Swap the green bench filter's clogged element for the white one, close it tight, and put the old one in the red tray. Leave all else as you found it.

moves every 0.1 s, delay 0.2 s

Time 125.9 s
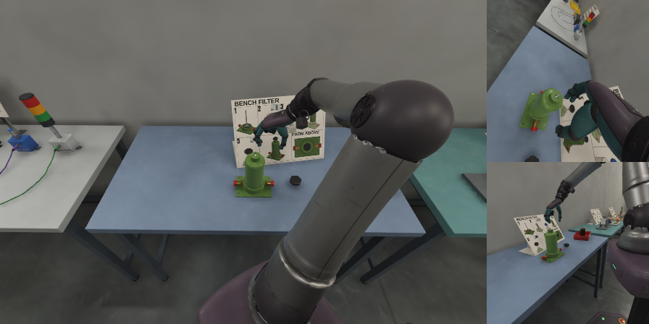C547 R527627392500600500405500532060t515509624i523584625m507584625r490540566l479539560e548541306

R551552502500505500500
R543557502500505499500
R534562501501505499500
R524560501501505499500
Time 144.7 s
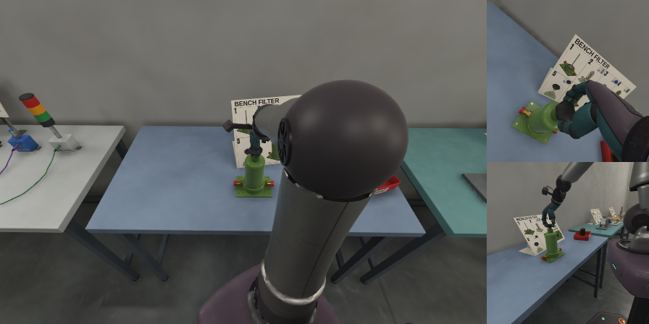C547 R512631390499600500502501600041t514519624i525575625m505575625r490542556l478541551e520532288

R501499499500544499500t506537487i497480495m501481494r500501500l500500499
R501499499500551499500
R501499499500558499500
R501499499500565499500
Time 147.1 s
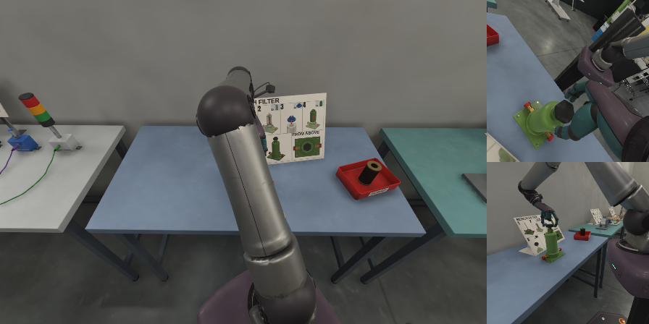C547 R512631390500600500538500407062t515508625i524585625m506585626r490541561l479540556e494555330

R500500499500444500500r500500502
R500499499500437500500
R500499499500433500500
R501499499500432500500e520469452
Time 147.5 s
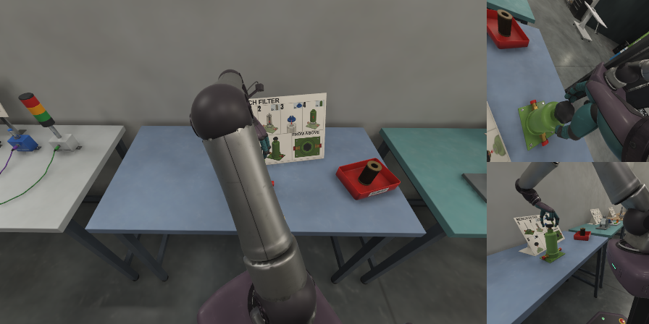C547 R512631390500600500571500429061t515509625i524585625m506585626r490540565l478539559e492550324

R501499499501432500500
R501499499501432500500
R500499499501432500500
R500500499501432500500
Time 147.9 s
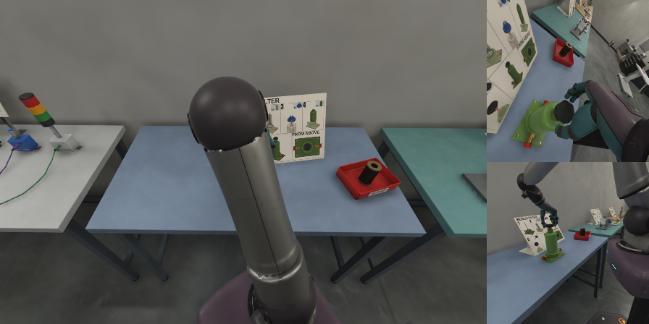C547 R512631390499600499600501498061t515509625i524585625m506585626r490540566l479539559e498541309

R500500499501432500500
R500499499501438500500
R500499498501448500500
R501499499501456500500
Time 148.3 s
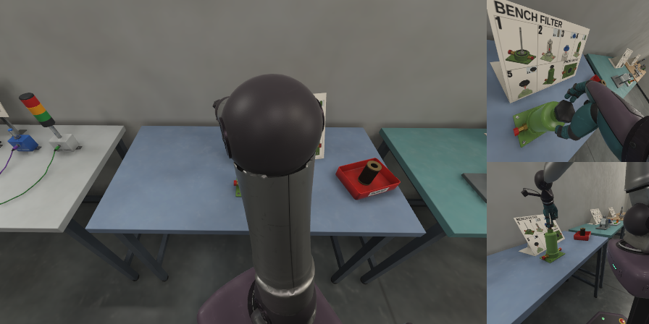C547 R512631390500600499572501569061t515509625i524585625m506585626r490540566l479539559e509534295

R501499499501461501500e520497491
R501499500501464501500
R502498500501466501500
R502499500501468500500e519500502
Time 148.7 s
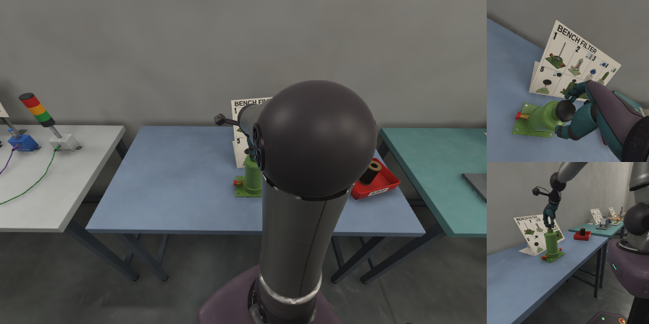C547 R511631390500600499523501597061t515509625i524585625m506585626r490540566l479539559e516532289

R501499500501468500500
R501499500501466500500
R501499500501462501500
R501498500501461501500
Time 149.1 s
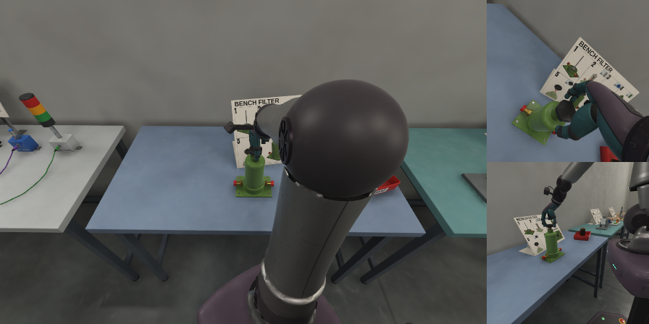C547 R512631390501600499486501599061t515509625i524585625m506585626r490540566l479539559e522532289

R500499500500455501500
R500499500500446501500
R500500500500438501500e540518542
R501500500500434501500
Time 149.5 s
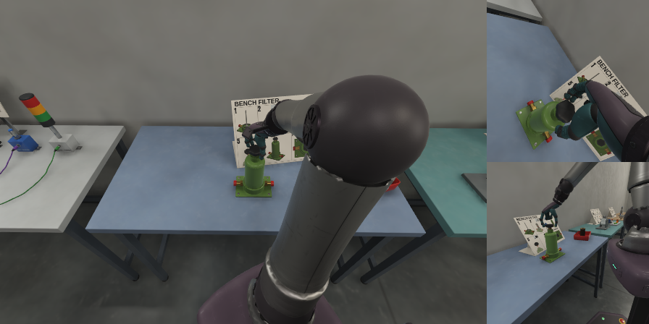C547 R512631390501600500445501584061t515509625i524585625m506585626r490540566l479539559e529533294

R502500500500432501500
R502500499500432500500
R501500499500432500500
R501501499500432499500
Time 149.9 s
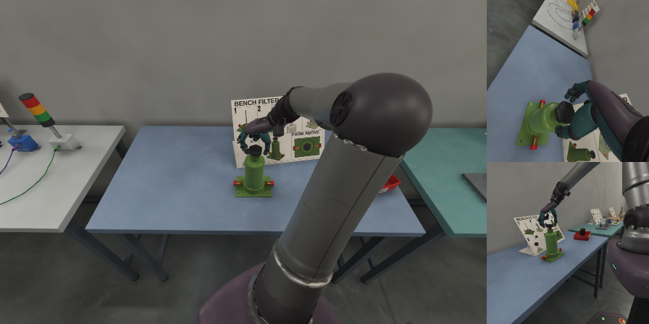C547 R511631390500600500403500526061t515509625i524585625m506585626r490540566l479539559e541539308

R501501499499435499500t500504500i500498500m500498500
R501501499499442499500t500516499i499492500m500492499r500500498l500500498
R501500498499456499500t500505500i500497500m500497499r500500499l501500500
R501500498499474499500t501518497i499490499m500490498r500500498l501500498
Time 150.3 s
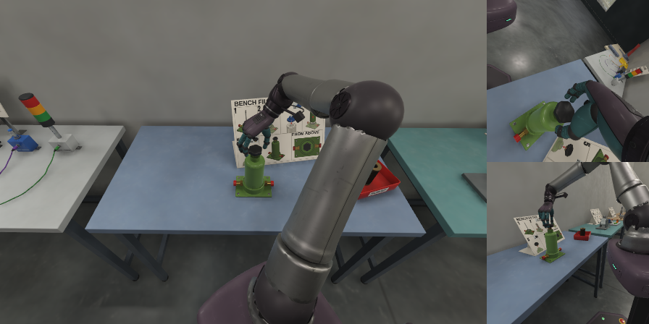C547 R511631390499600501413500451060t515509625i524584625m506584626r490540566l479539559e547550325

Rt499495500i501501500m500502501r500500501l500500501
Rm500503501l500500501
Rt498493500i501504500
Rt499497500i500502500
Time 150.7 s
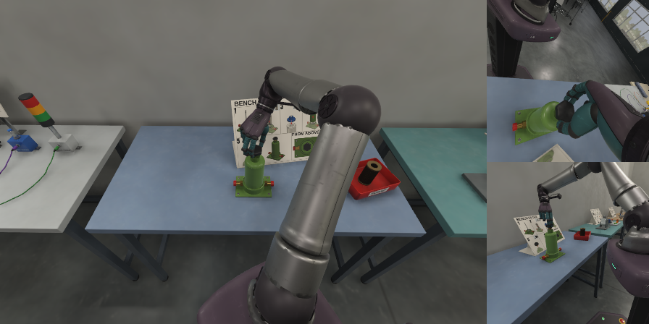C547 R512631390499600500438499421045t516517624i523577625m506578625r490540565l479539558e546555332

Rt500506500i500495500m500495500
R500500499t500506500i500495500
Rt500506500i500495500m500495500
Rt500499500i500495500m500499500
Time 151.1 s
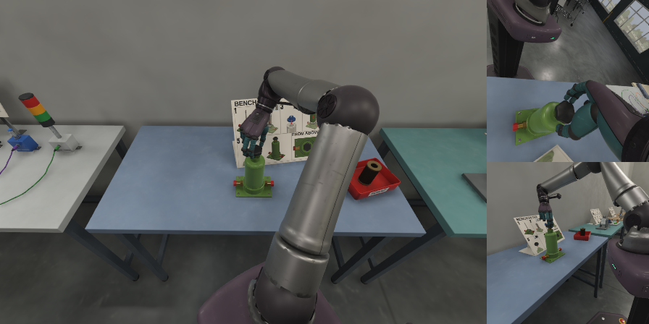C547 R512631390499600500439499421052t515513624i524580625m506580625r490540566l479539559e546556332

R500500499500502500500t500501500i500499500
R500500499500516500500t501515498i499493499m500492498r500500499l500500499
R500500499500532500500t502530493i498487497m500486496r500500497l500500497
R500499498501550499500t504539488i498482496m500482494l501500497
R500499498501562500500t504537488r500500497
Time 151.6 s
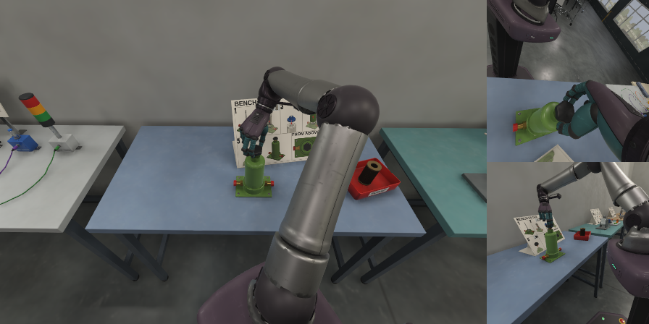C547 R512631390500600499436499424044t515516624i524575625m506576625r490540566l479539559e546555332

R500499498500569500500t504539487i497480495m499480494r500500497l501501498
R500499499500571500500i497480495l500500498
R500499499500571500500t505538487r500500497l500500498
R500499499501571500500l500500498
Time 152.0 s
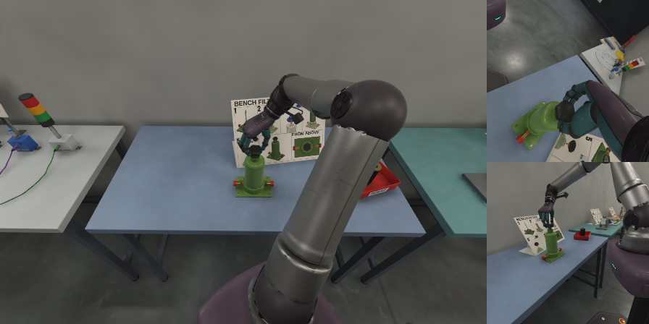C547 R511631390500600500403500477041t514518624i525574625m506575625r490540562l479539556e547546319

R501499499501571500500r500501497l500501498
R501499499501570500500
R501499499501560500500
R501499499501548499500r500501498l500501498
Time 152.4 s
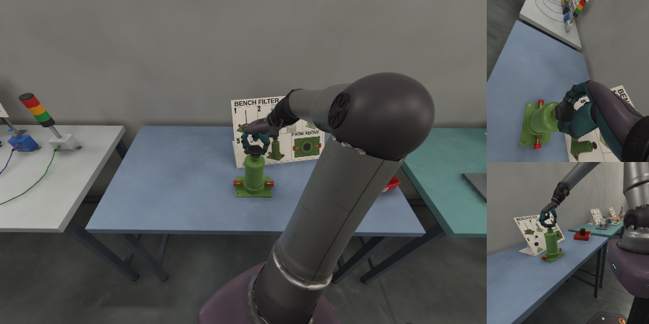C547 R511631390500600499417500555041t514518624i524574625m505574625r490540559l479540553e537536302

R501500499500539499500
R501500499500535499500
R500500499500534500500m501481493r499502499l500501500
R500500498500533500500e479498493
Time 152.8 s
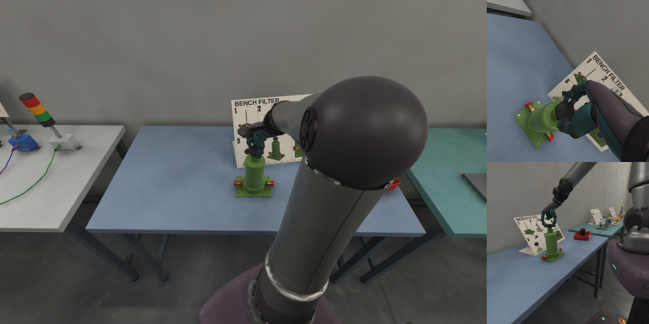C547 R512631390500600500465500594041t515519624i524574625m505574625r490541556l478541551e526532291

R500500498500532500500
R500500498500532499500
R500500498500535499500e480501502
R500500499500539499500
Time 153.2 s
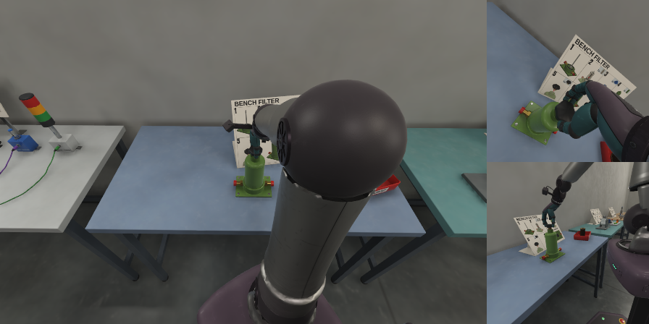C547 R512631390499600500501500600041t515519624i525574625m506575625r490543556l478542551e520532288

R500500499500543499500
R501500499500548499500
R501500499500556499500
R501500499499564499500
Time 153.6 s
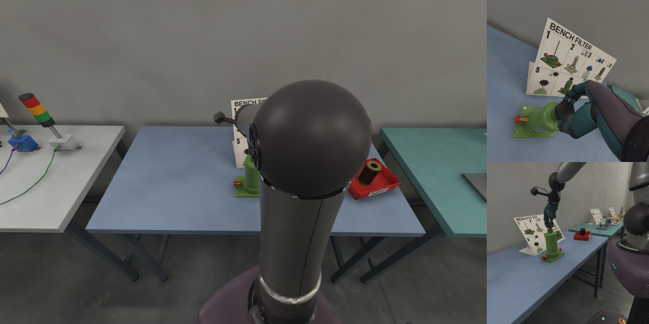C547 R511631390499600500543500590041t514519624i525574625m506575625r490543556l478542551e514532290

R500500499499570500500
R500500499499571500500
R501500499500571500500
R501500499499566500500
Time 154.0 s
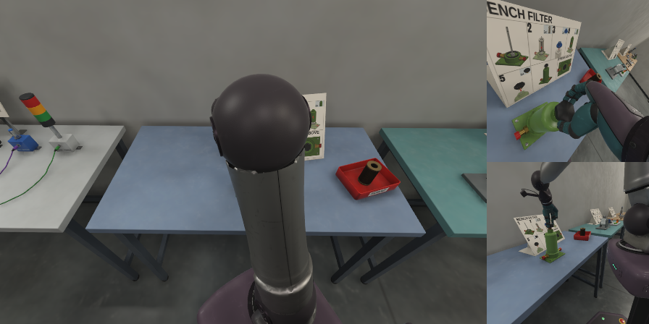C547 R512631390500600500591500542041t515518624i525574625m506575625r490543556l478542551e504536300

R501500499499552500500
R501500499499535500500t503524494i498487497m500488496
R501500499499519500500t501504500i500498500m500498500
Rt500498500i500502500m500502500
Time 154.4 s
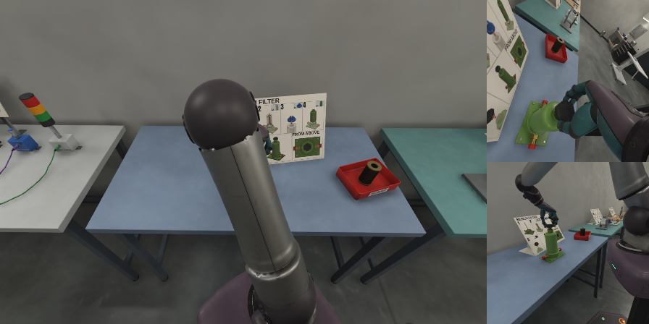C547 R512631390500600500595500468041t515518624i525574625m506575625r490543556l478542551e493545315

Rt500497500i500504500m500504500
R500500499500500501500t500492500i499508500m500508500r500499501l500499501
Rt501490500i499511500m500510500r500499502l500500503
Rt500494500i499506500m500505500r500498506l500499504
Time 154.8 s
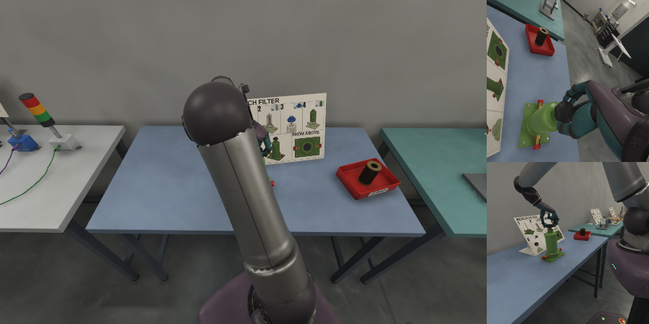C547 R512631390501600500588499453047t514515625i525577625m506577625r490543556l478542551e492547319

Rt500499500i499501500r500499504l501498506
R501500499500494500500r500499507
R501500499500480500500t500502500l500500502
R501500499500463500500r500499503l500500502
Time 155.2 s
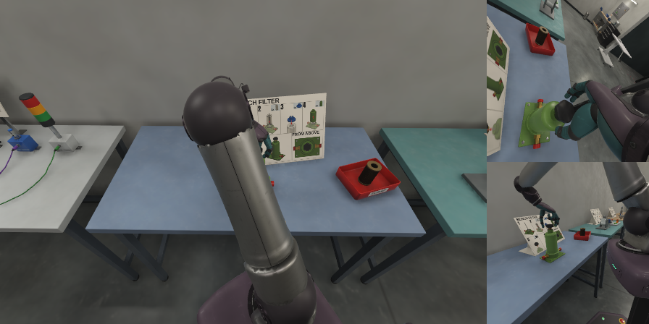C547 R512631390500600500588500453063t515507625i524585626m506585625r490541561l478541556e492547319

R501499499500447500500r500500502
R501499499500437500500r500500501
R501499499500432500500l501499501
R500499499501430500500
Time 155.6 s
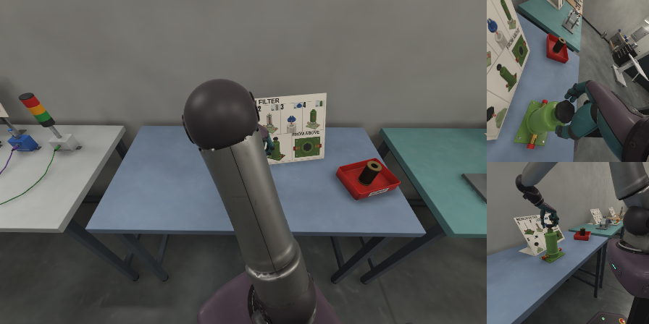C547 R512632390500600500599500485060t515509625i524584626m506585625r490540566l478540559e495543312

R500499499501430500500
R500499499501433500500
R500499499501442500500
R500499499501451500500
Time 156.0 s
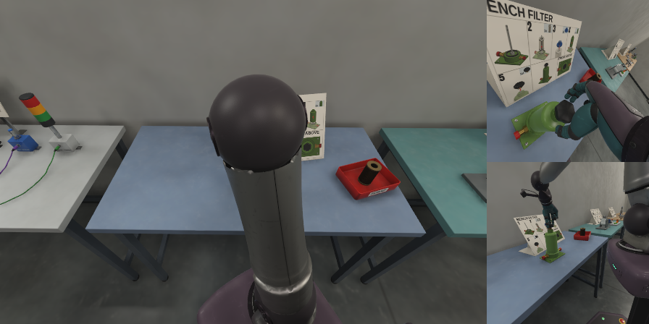C547 R512631390500600499580501560060t515509625i524584626m506585625r490540566l479539560e506535297

R501499499501458501500
R502499499501462501500e521498493
R502498500501465501500
R503498500501467500500
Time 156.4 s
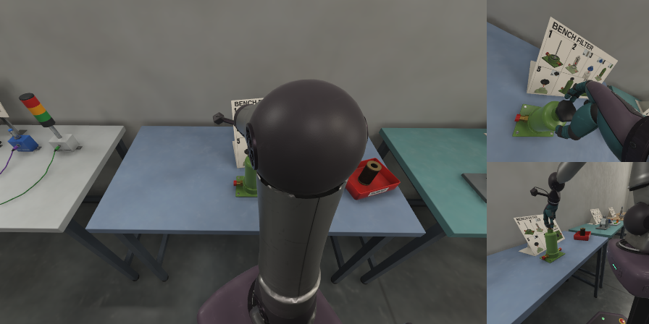C547 R511632390500600499530501595060t515509625i524584626m506585625r490540566l479539560e515532289

R502498500501468500500e520501503
R501499500501467500500
R501499500500465500500
R501499500500462501500
